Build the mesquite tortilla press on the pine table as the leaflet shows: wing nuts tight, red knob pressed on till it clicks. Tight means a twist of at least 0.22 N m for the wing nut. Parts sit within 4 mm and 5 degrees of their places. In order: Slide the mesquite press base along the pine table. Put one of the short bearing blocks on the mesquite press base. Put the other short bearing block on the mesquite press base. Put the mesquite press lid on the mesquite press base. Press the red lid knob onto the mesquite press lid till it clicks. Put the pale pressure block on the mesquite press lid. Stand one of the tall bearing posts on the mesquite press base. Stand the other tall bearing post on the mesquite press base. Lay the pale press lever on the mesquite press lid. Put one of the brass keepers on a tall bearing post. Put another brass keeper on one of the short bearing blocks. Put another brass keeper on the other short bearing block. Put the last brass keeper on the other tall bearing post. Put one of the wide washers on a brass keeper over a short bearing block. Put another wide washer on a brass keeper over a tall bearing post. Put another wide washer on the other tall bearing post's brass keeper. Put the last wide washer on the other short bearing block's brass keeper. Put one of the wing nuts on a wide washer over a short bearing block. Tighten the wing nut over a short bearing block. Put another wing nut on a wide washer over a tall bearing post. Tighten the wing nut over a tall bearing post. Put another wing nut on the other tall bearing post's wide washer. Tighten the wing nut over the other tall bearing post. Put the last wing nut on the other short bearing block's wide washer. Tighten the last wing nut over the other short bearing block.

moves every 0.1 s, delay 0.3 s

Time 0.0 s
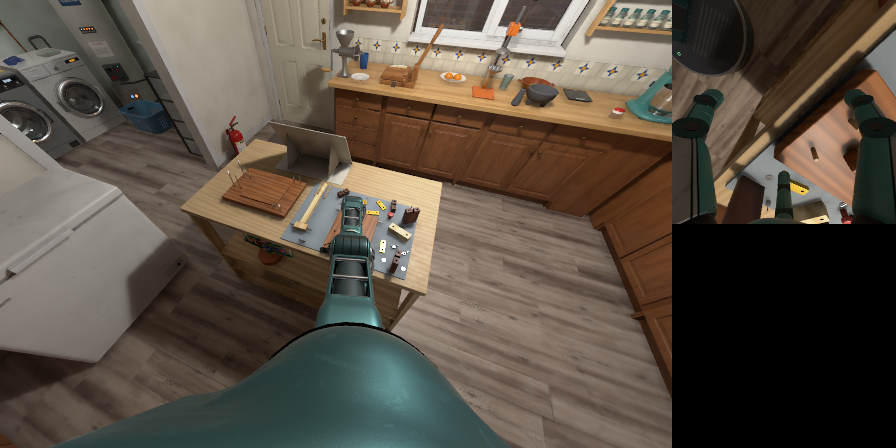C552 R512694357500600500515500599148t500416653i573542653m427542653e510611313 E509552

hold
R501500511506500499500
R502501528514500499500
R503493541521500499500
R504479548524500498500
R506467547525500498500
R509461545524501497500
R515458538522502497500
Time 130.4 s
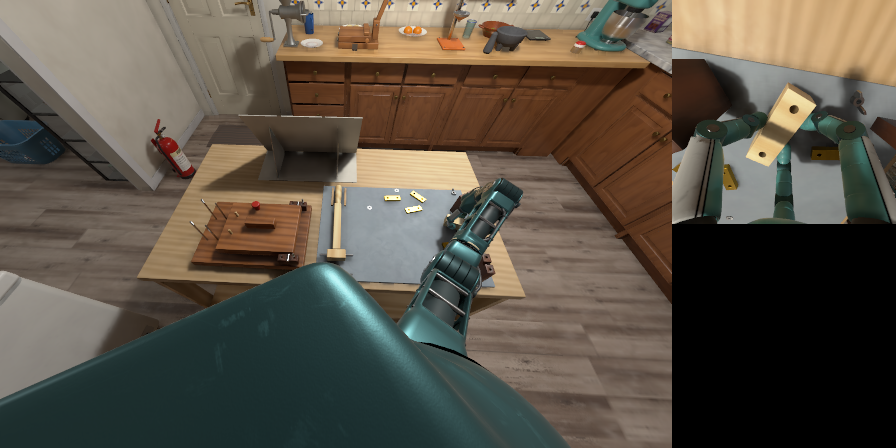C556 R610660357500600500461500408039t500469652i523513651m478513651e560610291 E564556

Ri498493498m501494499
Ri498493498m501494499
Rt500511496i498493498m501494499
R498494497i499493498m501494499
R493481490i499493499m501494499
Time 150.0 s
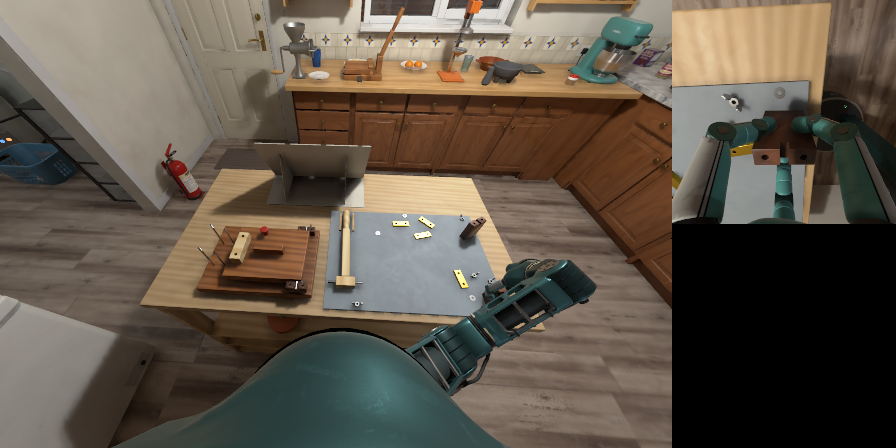C551 R620657309500600500442500419026t500481651i517510650m479512652e556627268 E504551

R500468500i494499498m511492494
R500474500i495500498m512492494
R500486500i495500498m512492494
Ri495500498m511492494
Ri495500498m511492494
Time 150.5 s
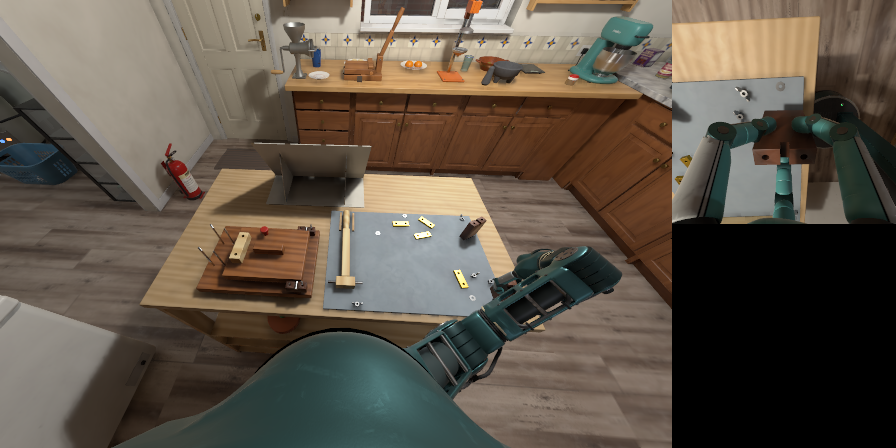C551 R620644309501600500442500419026t500481651i517510651m479512652e559623270 E504551

Ri495500498m511492494
R499493499i495501499m511492495
R497481498t499504499i495501499m511492495
R493469496501500499500t499504499i495501499m512492495
R488461493502500497500t499503498i495501498m512491494
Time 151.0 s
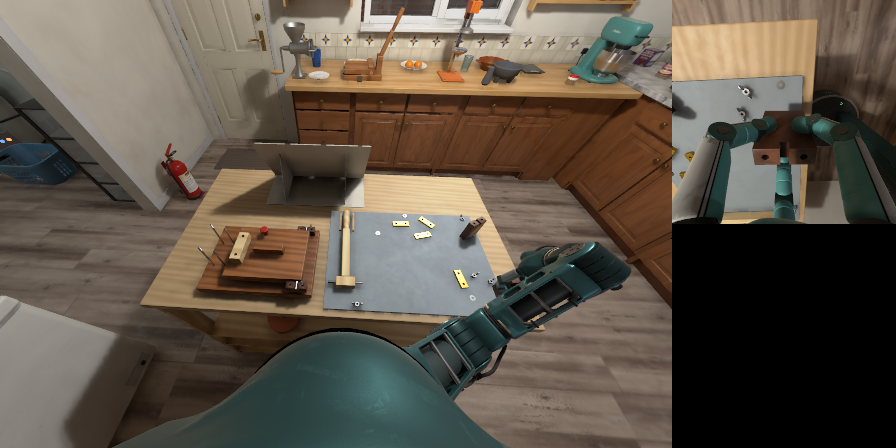C551 R620642309500600500442500419026t500481651i517510650m479512652e560621271 E504551

R486461492502500497500t499503498i495501498m512491494
R489466494502500498500t499503498i495501498m512491494
R493477496t499503499i495502499m512491494
Rt499503499i495502499m512491494
Rt499503499i495502499m512491494
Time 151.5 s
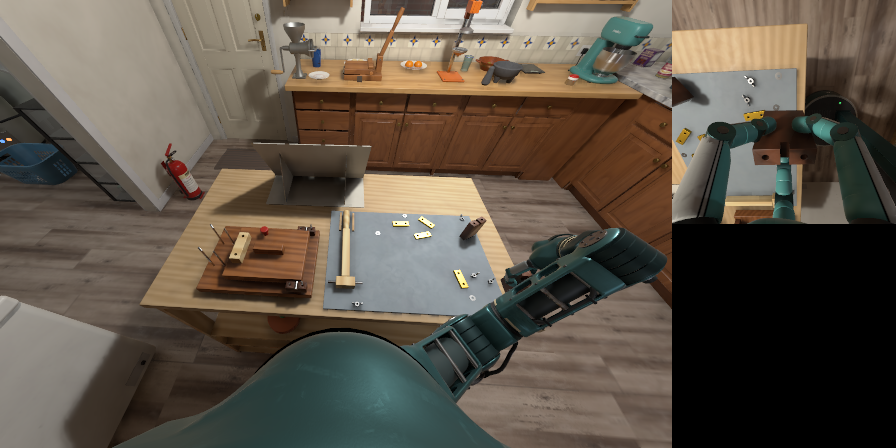C551 R616626307504600502442504419026t500480651i517510650m479512652e563618272 E504551

R500500500t499504499i495502499m512491494
Rt499504499i495502499m512491494
Rt499503499i495502499m512491494 B500500501
Rt499503499i495502499m512491494 B500500506
Rt499503499i495502499m512491494 B500500513
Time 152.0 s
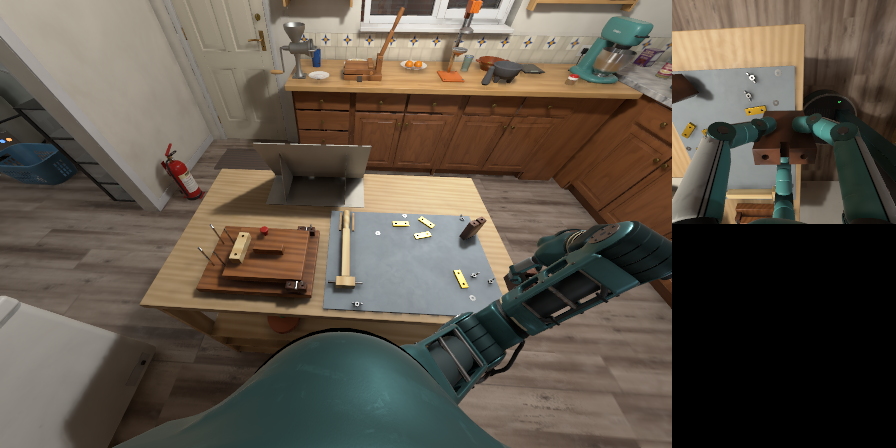C551 R614622306504600503442505419026t500480651i518510651m479512652e564616272 E504551

Ri495502499m512491494 B500500522
R499499501t499503498i495502499m512491493 B500500529
Rt499504498i495503499m512491493 B500500535
Rt499503498i495502499m512491494 B500500541
Rt499503499i495502499m512491494 B500500548
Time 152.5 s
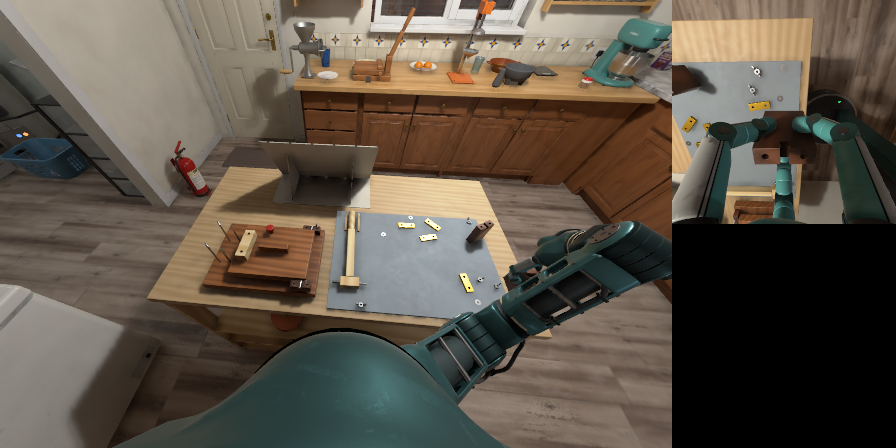C551 R614622306504600503442505419026t500480651i518510651m479512652e565616271 E504551

Rt499503499i495502499m512491494 B500500554
R499500501t499503499i495502499m512491494 B500500559
Rt499504499i495502499m511491494 B500500565
Rt499504499i495502499m511491494 B500500570
Rt499503499i495503499m511491494 B500500574
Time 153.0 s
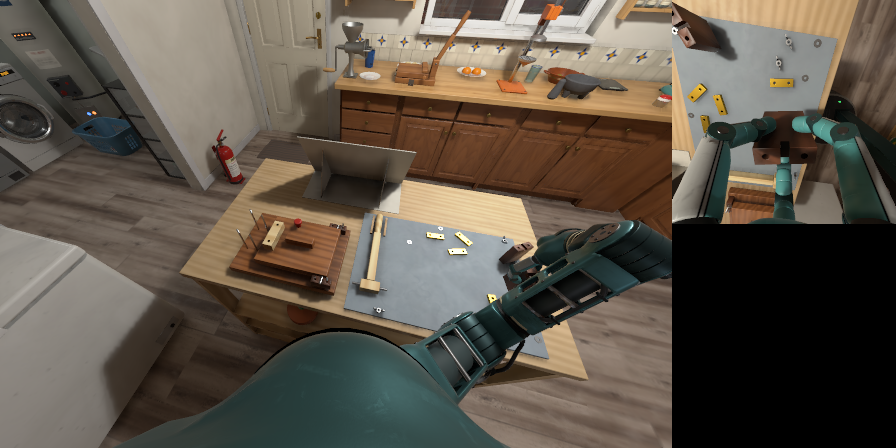C551 R614622306504600503442505419026t500480651i518510651m479512652e565616271 E504551

Rt499503498i494503498m511491494 B500500578
R499499500500499500500t499503498i494503499m511491494 B500500580
Rt499503498i495503499m511491494 B500500583
Rt499503499i495503499m511491494 B500500586
Rt499503499i495503499m511491494 B500500588
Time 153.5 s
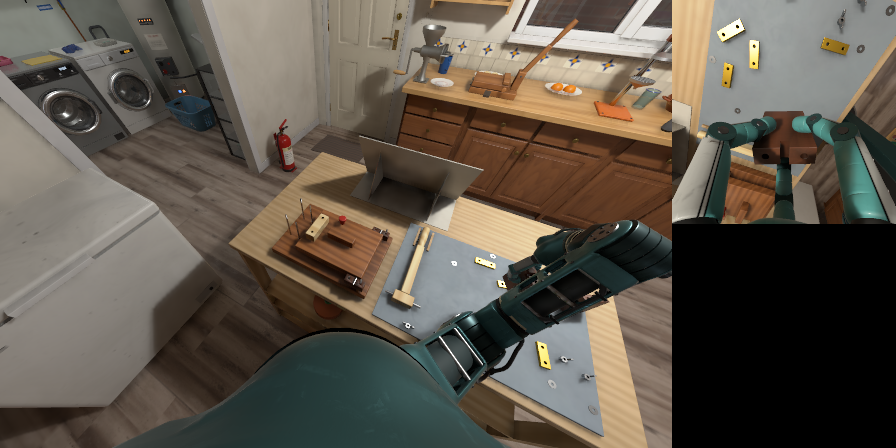C551 R614622306504600503442505419026t500480651i518510651m479512652e566616270 E504551

Rt499503499i494503499m511491494 B500500589
Rt499503499i494503499m511491494 B500500589
R500500500t499503499i494503499m511491494 B500500589
Rt499503499i494503499m511491494 B500500589
Ri494503499m511491494 B500500588
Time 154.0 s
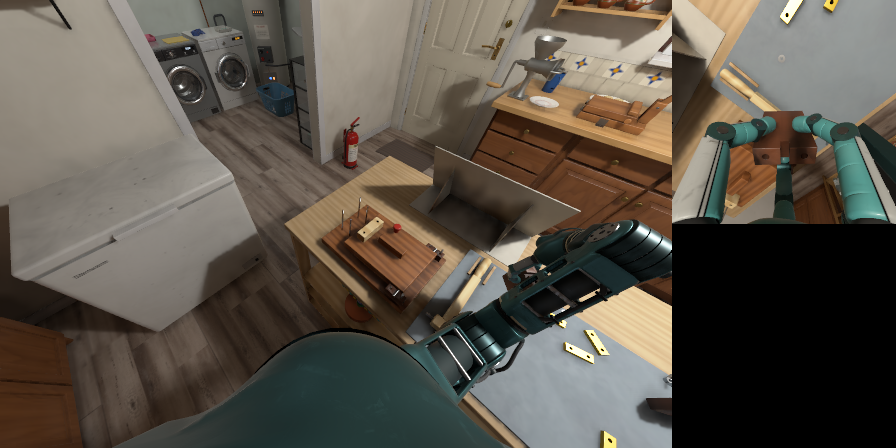C551 R614622306504600503443505418026t500480651i518510651m479512652e566616270 E504551

Ri494503499m511491495 B500500585
Ri494503499m511491495 B500500582
Rt499503499i494503498m511490494 B500500578
Rt499503499i494503498m512490494 B500500575
Rt499503499i494503499m512490494 B500500571
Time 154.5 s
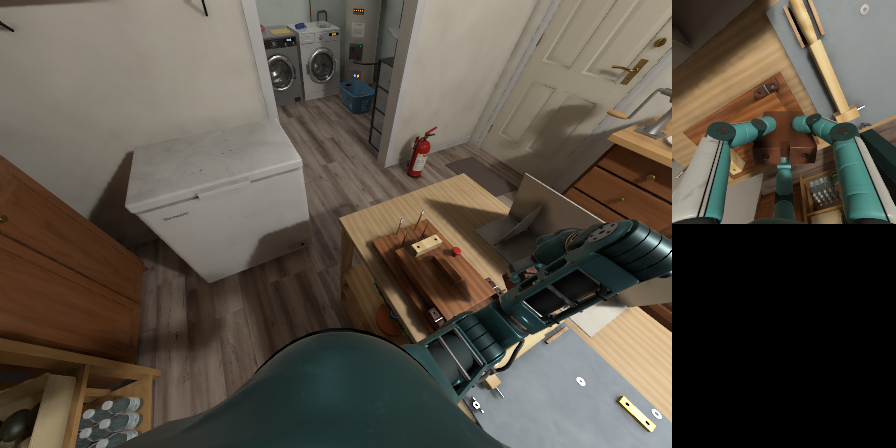C551 R614622306504600503443505418026t500480651i518510651m479512652e566616270 E504551

Rt499503499i495503499m511490494 B500500566
Rt499503499i495503499m511490494 B500500561
R500499499t499503499i494503499m511490494 B500500556
Rt499503499i494503499m511490494 B500500550
Rt499503499i494503499m511490494 B500500543
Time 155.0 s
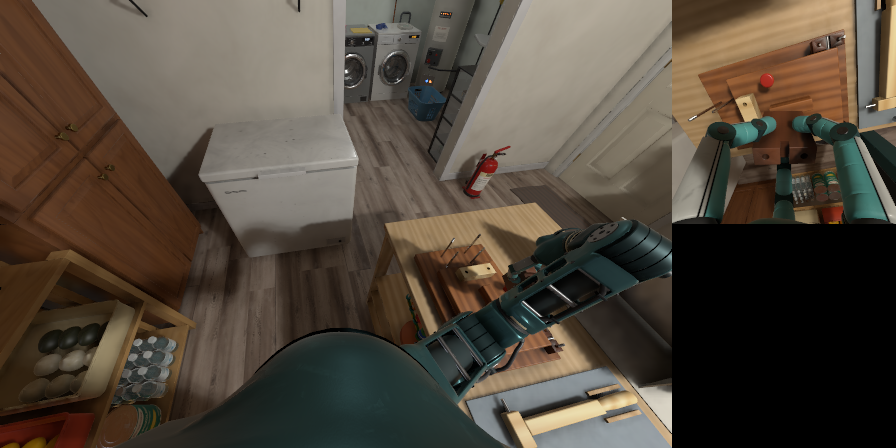C551 R614622306504600503443505418026t500480651i518510651m479512652e565616271 E504551

Ri494503498m511490494 B500500536
Ri494503498m511490494 B500500530
R501500499i494503498m511490494 B500500523
Rt499503499i495503499m511490494 B500500516
R501500499500501500500t499503499i495503499m511490494 B500500509
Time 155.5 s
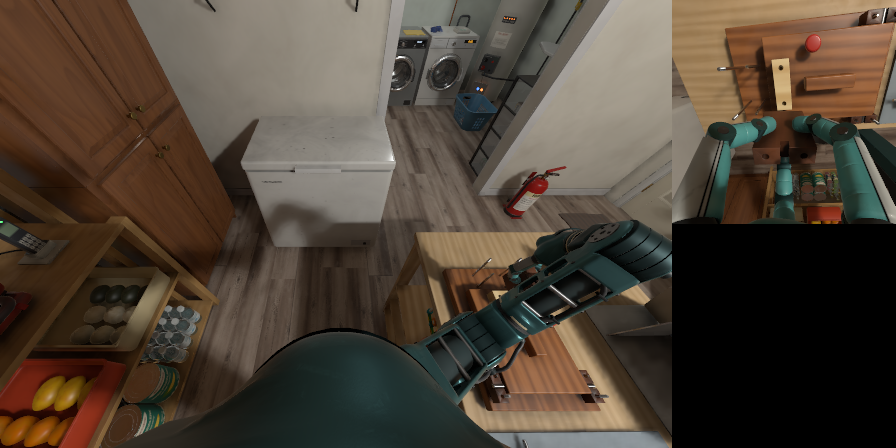C551 R614622306504600503443505418026t500480651i517510651m479512652e565616271 E504551

Rt499503499i495503499m511490494
Ri495503499m511490494
Rt499503498i495503499m511490494
Ri495503499m511490494
Rt499503499i494503499m511490494
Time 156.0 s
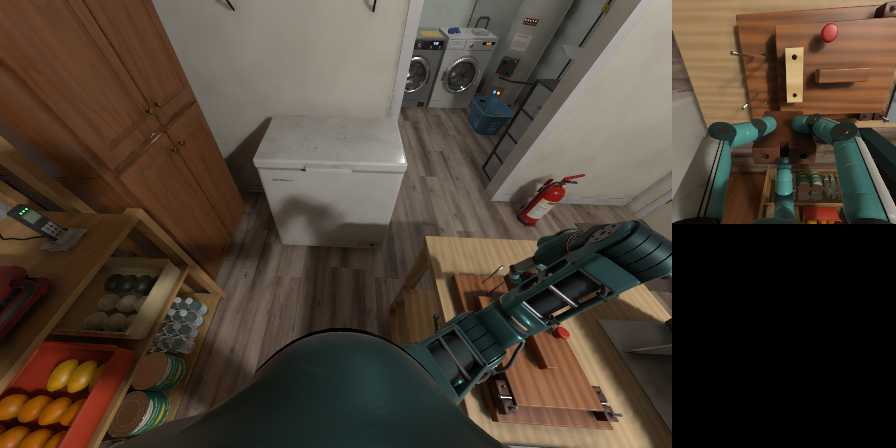C551 R614622306504600503442505419026t500480651i518510651m479512652e564616272 E504551

Rt499503499i494503499m511490494
Rt499503499i494503499m511490494
Rt499503499i494503499m511490494
Rt499503499i494503499m511490494
Rt499503499i494503499m511490494
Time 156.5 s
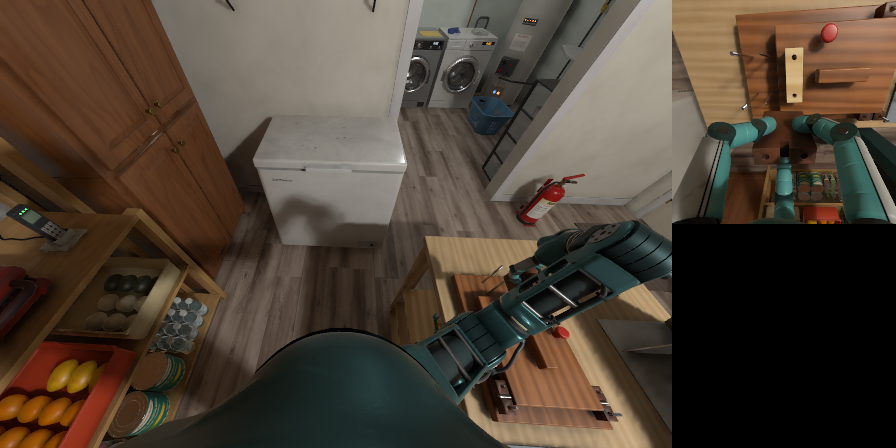C551 R614622306504600503442505419026t500480651i518510651m479512652e564616272 E504551

Rt499503499i494503498m511490494 E498500
Rt499503499i494503498m511490494 E484500
Ri494503498m511490494 E458500
Rt499503499i495503499m511490494 E424500
Rt499503499i495503499m511490494 E391500
Rt499503499i495503499m511490494 E366500
Rt499503499i494503499m511490494 E351500
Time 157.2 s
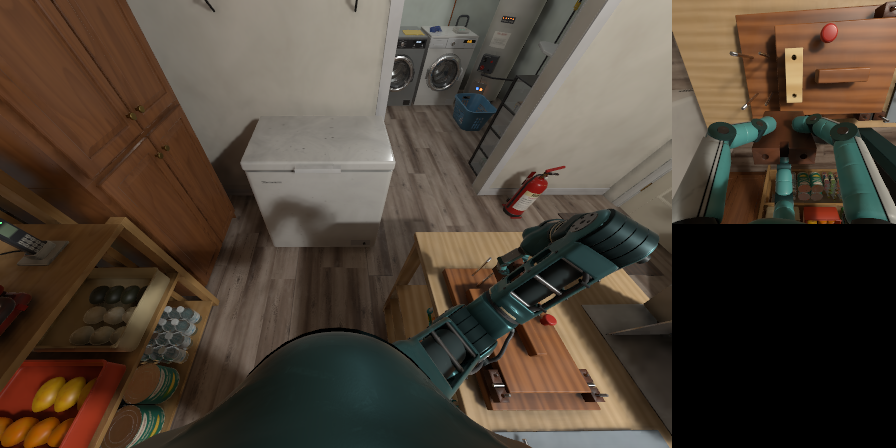C551 R607622316504600503450505414026t500480651i517510651m479512652e560616277 E499551

Ri495503499m511490494 E348500
Ri494503499m511490494 E358500
Ri494503499m511490494 E379500
Rt499504498i494503499m511490494 E410500
Rt499504498i494503498m511490494
